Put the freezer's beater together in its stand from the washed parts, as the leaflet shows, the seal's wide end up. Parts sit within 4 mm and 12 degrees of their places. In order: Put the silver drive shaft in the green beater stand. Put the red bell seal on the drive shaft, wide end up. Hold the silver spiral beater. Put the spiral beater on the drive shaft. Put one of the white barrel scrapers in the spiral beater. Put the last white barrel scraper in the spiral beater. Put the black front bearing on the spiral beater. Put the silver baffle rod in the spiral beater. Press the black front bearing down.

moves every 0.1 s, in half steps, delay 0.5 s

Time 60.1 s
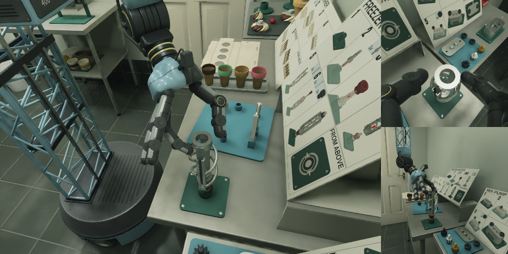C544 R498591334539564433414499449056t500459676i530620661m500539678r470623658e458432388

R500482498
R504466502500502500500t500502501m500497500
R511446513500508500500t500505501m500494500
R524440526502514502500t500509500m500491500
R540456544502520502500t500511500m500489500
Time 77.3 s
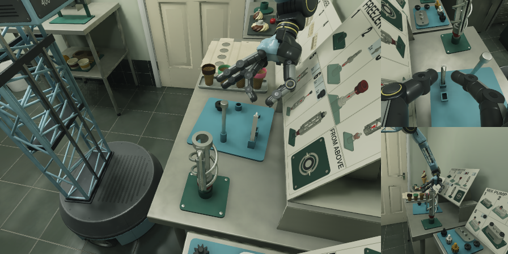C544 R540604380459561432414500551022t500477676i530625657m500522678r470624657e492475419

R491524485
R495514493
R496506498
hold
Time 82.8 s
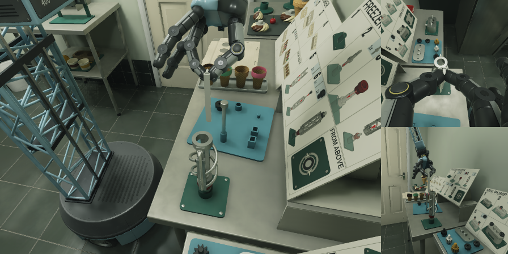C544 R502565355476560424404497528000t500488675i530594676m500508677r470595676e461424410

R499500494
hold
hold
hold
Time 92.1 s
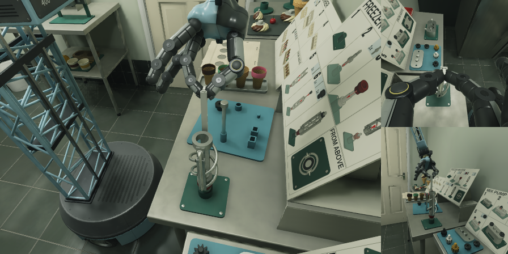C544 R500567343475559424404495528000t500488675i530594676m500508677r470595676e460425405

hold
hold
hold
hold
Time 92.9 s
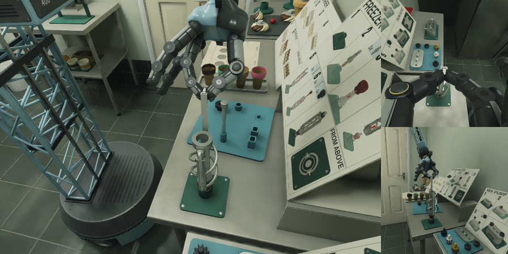C544 R500567343475559424404495528000t500488675i530594676m500508677r470595676e461426405

R498492500
R498492500
hold
hold
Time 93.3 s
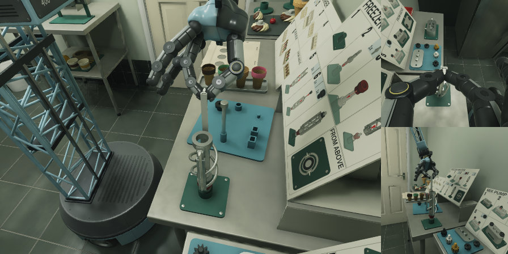C544 R500567343475559424404495528000t500488675i530594676m500508677r470595676e461426405

R500500500
hold
hold
R500502500
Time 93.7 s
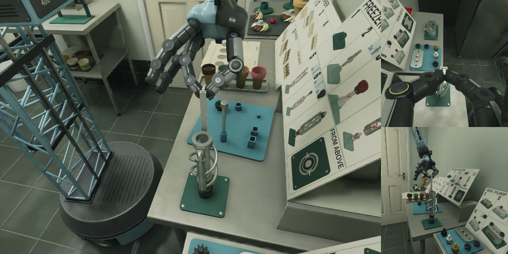C544 R500566343475560424404495528000t500488675i530594676m500508677r470595676e460425405

R500504500
R500506500
R500506500
R500506500
R500508500
R500510500
R500508500
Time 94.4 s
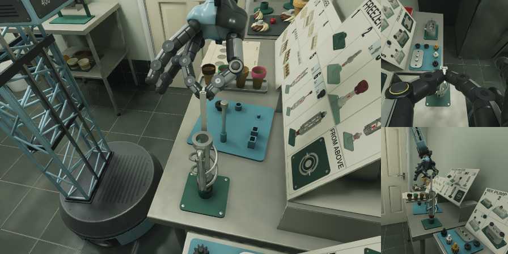C544 R500567343475559424404495528000t500488675i530594676m500508677r470595676e461425405

hold
hold
hold
R500514500
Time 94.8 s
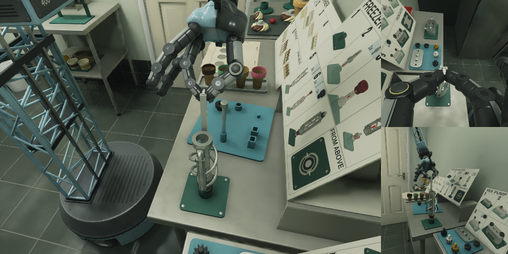C544 R500569343475559424404495528000t500488675i530594676m500508677r470595676e462427405

R500532500
R500552502498500500500
R500562502
R500568502
R500566502
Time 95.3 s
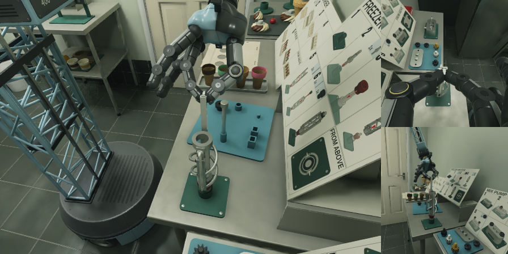C544 R500570343475560424404495528000t500488675i530594676m500508677r470595676e462427404

R500560502
R500550502500500498500
R500538500
R500528500
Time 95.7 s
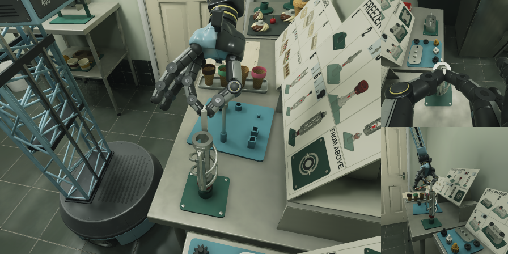C544 R500580343474559423404495528000t500488675i530594676m500508677r470595676e467434404

R500514500
R500506500
hold
hold
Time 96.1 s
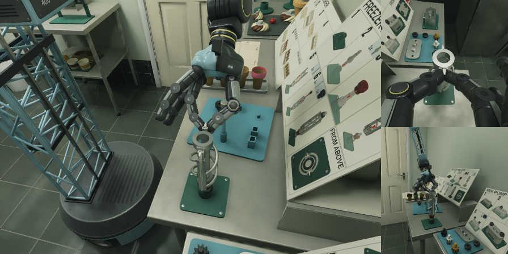C544 R500592344475559423404496528000t500488675i530594676m500508677r470595676e473443403

Rt500514494m500479490
Rt500499500m500499500
Rm500501500
hold
Rt500500499m500500499
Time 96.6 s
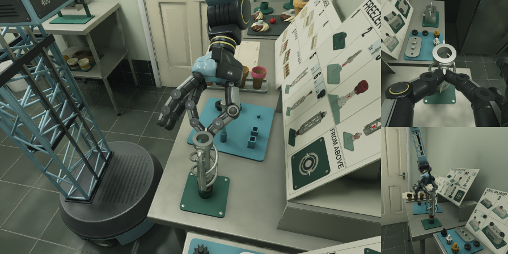C544 R500594344475559423404496528000t500488675i530594676m500508677r470595676e475446402

Rt500499499i500502499m500500499r500502499
Rt500495500i500506498m500505500r500506497
Rt500492501i500517491m500509500r500516491
Ri500520489m500508500r500520488
Rt500497500i500519488m500504500r500519487
Rt500500501i500514490r500514490
Rt500501500i500508493
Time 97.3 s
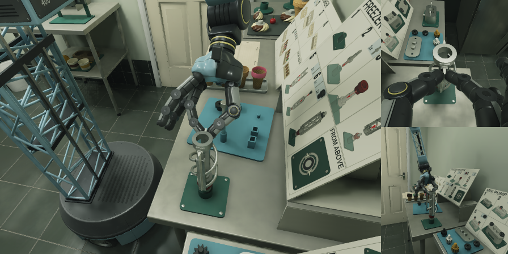C544 R500594344475559423404496528001t500486675i530594676m500511678r470595676e475446402

Ri500505496r500505496
Ri500503497r500503498
hold
R500496500
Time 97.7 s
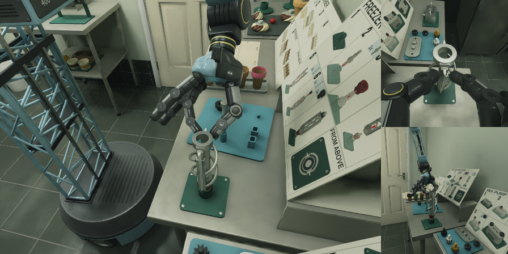C544 R500594344475559423404496528016t500479675i530615665m500518678r470614665e475446402

R500480502
R500462504500498500500t500497500m500502500
R499442514500490500500t500494500m500506500
R500432524502484500500t500490500m500509500
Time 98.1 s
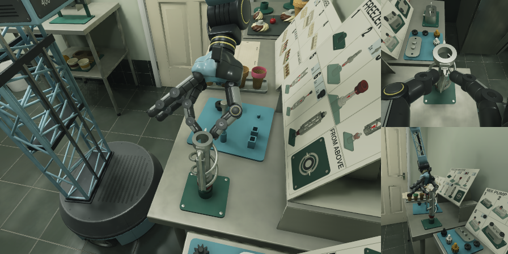C544 R500594344475559423404496528015t500480676i530623659m500518678r470624658e475446402

R501444536502478498500t500489500m500511500
R502464542504474498500t500488500m500511500
R503488553504468498500
R505500559504464498500
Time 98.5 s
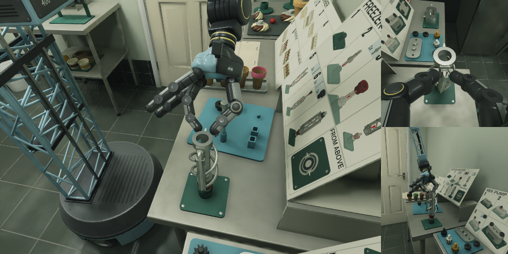C544 R500589344476559423404496527017t500479676i530625657m500519678r470625657e472440404

R502514566506460499500
R504522569506458499500
R504530567506456499500e503500512
R504538567506456501500e510510503
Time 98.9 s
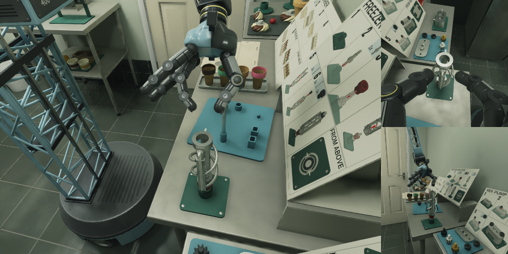C544 R501580352489561421401496510042t500467676i530625657m500532678r470625657e465429410

R504544567506456501500
R504546567506456501500
R506550567508456501500
R506552567508456501500
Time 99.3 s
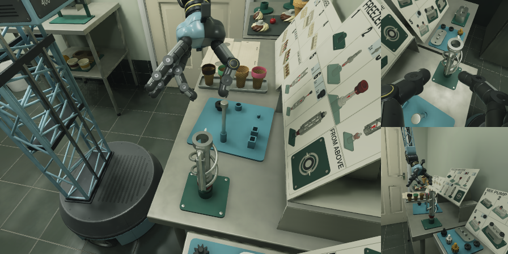C544 R503583365512563424402498482048t500463676i530625657m500534678r470625657e465427415

R504554565508456503500
R504554565506456503500
R506556565506456503500
R508558565506456503500
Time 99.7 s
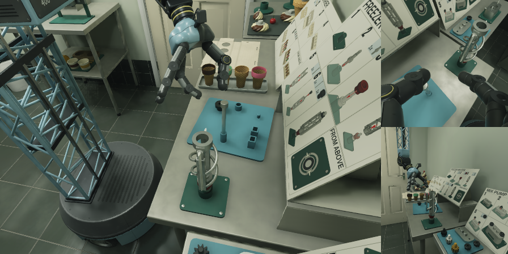C544 R504590377531566432410498457048t500463676i530625657m500534678r470625657e468430415

R508558565506456503500
R508560565506456503500
R508562565506454505500
R508566561506456505500
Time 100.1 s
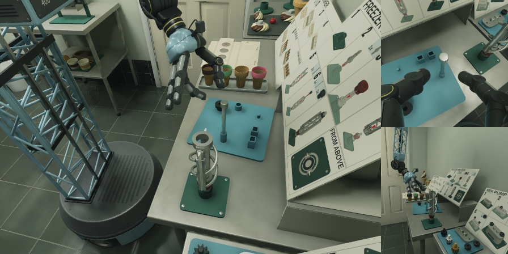C544 R506602393550570449430499429048t500463676i530625657m500534678r470625657e475441413

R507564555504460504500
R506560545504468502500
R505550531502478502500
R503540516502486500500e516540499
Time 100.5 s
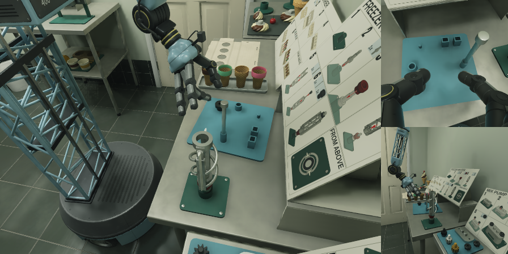C544 R507613405560572466451499413048t500463676i530625657m500534678r470625657e480449411

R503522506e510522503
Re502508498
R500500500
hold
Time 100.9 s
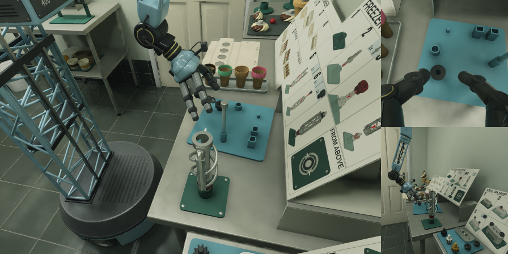C544 R509626417565575484476500403048t500463676i530625657m500534678r470625657e485462409

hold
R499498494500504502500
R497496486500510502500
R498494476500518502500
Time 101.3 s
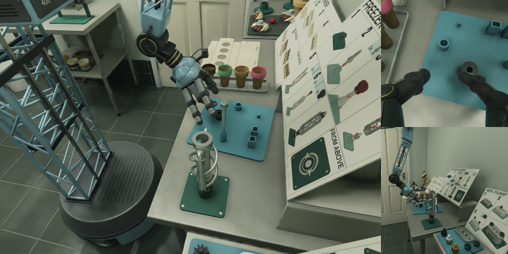C544 R509631420565575489482501402048t500463676i530625657m500534678r470625657e487467409

R497494470500524504500
R496494461502528504500
R496496457502530504500
R496502459502528504500
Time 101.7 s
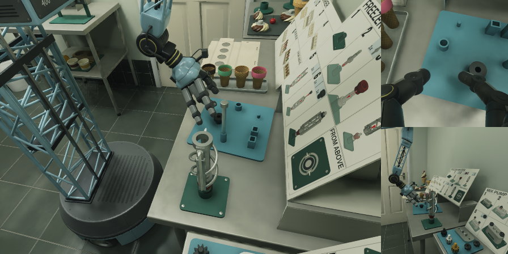C544 R509631419565575488480501402048t500463676i530625657m500534678r470625657e487466409

R499506466500524504500
R498508476500520504500
R497506484500514502500
hold
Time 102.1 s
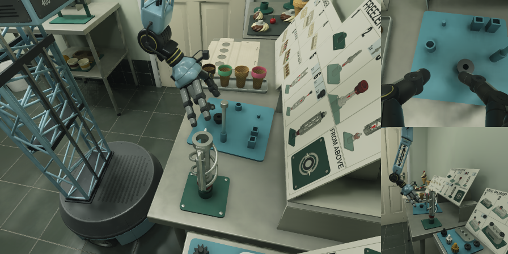C544 R508630413561576479467501406048t500463676i530625657m500534678r470625657e486464408

hold
hold
R509510495
R515520491
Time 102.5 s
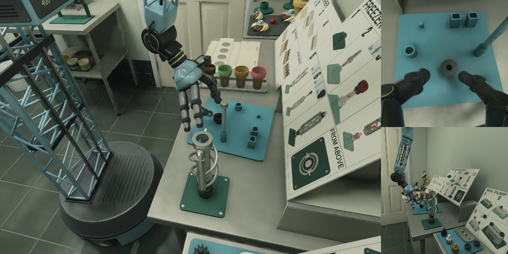C544 R508631406554578469450501414048t500463676i530625657m500534678r470625657e485464407

R519526488
R519526490
R517524490
R513520491
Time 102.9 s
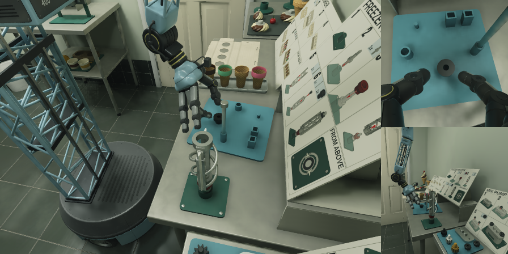C544 R507631405554578468448501414048t500463676i530625657m500534678r470625657e485464407

R509510495
hold
hold
hold
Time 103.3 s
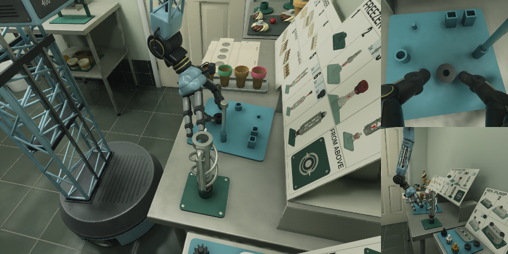C544 R511636403554578468448501414048t500463676i530625657m500534678r470625657e487468406

hold
Rt500503500m500497500
Rt500505500m500496500
Rm500496500
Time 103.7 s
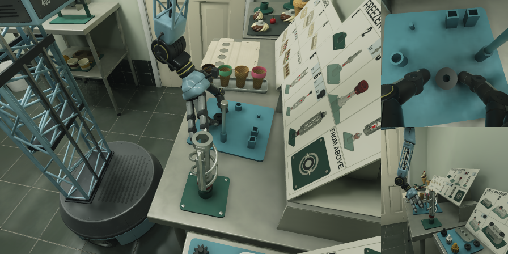C544 R513638402554578468448501414048t500463676i530625657m500534678r470625657e487470405

Rt500505500m500496500
Rt500505500m500496500
Rt500505500m500496500
Rt500505500m500496500
Rt500504499i500499501m500493498
Rt500514495i500494505m500477492r500496503
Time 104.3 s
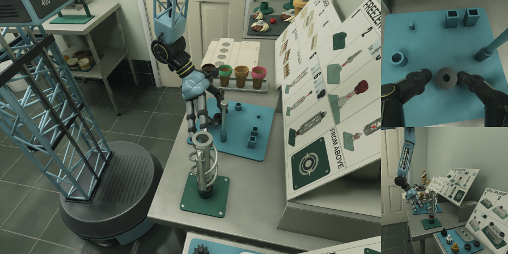C544 R513638402554578468448501414040t500467676i530625657m500531678r470625657e487470405

Rt500525490i500493506m500462483r500493506
R500494500t500528488i500492506m500459480r500493506
R500484500t500529488i500492506m500458480r500492506
R498474500t500528488i500492506r500492506
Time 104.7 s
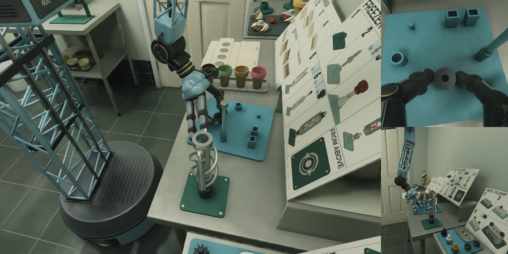C544 R513638402554578468448501414034t500471676i530625657m500528678r470625657e487470405

R498466500i500492505r500492506
R500464498i500492505r500492505
R500470500i500492505r500492505
R500482500i500492505m500458479r500494504
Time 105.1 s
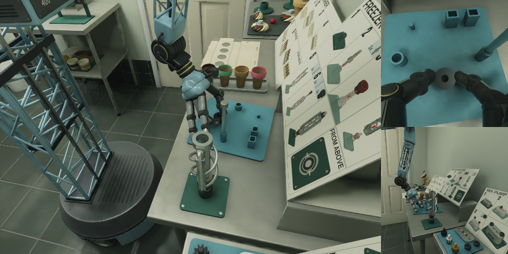C544 R513638402554578468448501414030t500473675i530618662m500526677r470619662e487470405

Ri500492505r500494504
Ri500493504r500496502
Rr500499500
hold
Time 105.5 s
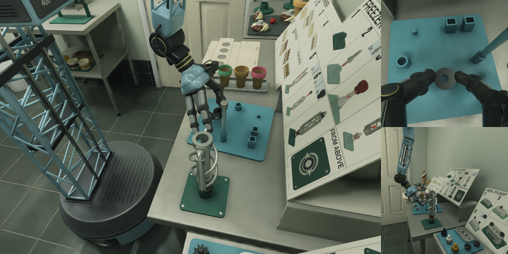C544 R513632402554578468449501414030t500473675i530608669m500526677r470609669e485464405

R500496500i500499500r500498501e501494510
R500482498e495480510
R498464496
R497440490i500498500r500497501
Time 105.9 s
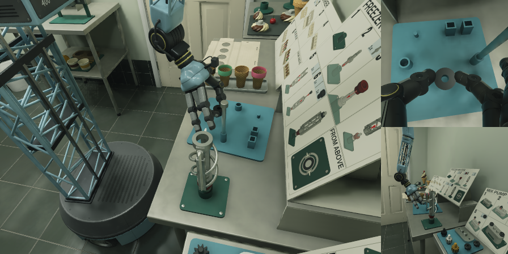C544 R513630402554578468448501414030t500473675i530598675m500526677r470601674e484461405

R493422485
R492404477500502500500
R489394467r500497501
R486390453500502500500
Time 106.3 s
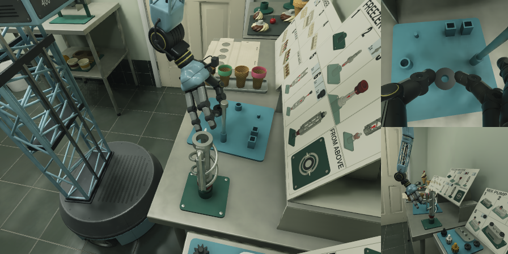C544 R513628402554578469449501414030t500473675i530596676m500526677r470600674e484460407

R485396442500502500500
R480406428500504500500
R477418418500504500500
R475434405500504500500
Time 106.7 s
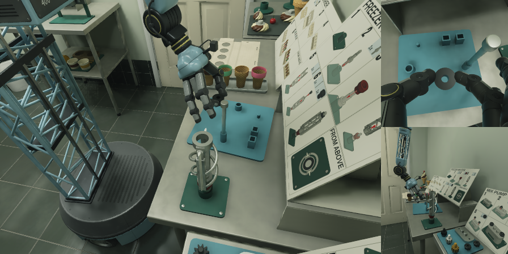C544 R512614399554578468448501415030t500473675i530594676m500526677r470597675e476445406

R471450395500504500500
R470464389500506500500
R468472387500506500500e442480449
R468480387500506500500e447490445
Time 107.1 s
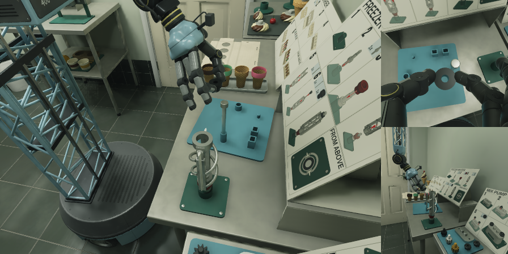C544 R508593388553578467447501416030t500473675i530594676m500526677r470595676e459424404

R470486389500504498500e451496443
R473498401500504498500e461506444
R477504418500504498500
R485510444500504500500
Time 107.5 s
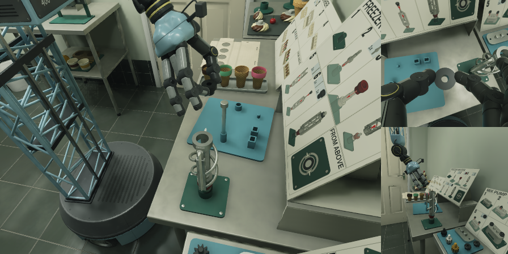C544 R503581367552578465444501417030t500473675i530594676m500526677r470595676e443414395

R491510463
R495508484
hold
hold
